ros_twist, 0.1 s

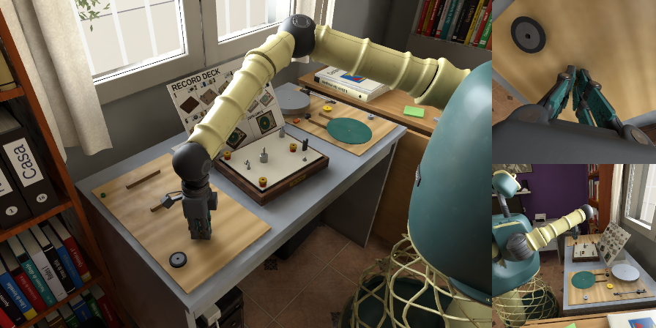R 705 231 31, 0 0 -100, 27 -96 0, 8. Base. Camera 383 780 734, 26 -75 -61, -95 -33 -1

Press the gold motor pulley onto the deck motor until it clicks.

twist: {linear: {x: -0.001, y: 0.004, z: 0.007}, angular: {x: 0.00, y: 0.00, z: 0.00}}
gripper: {position: 0.000}
cmd_vel: {linear: {x: 0.000, y: 0.000}, angular: {z: 0.00}}
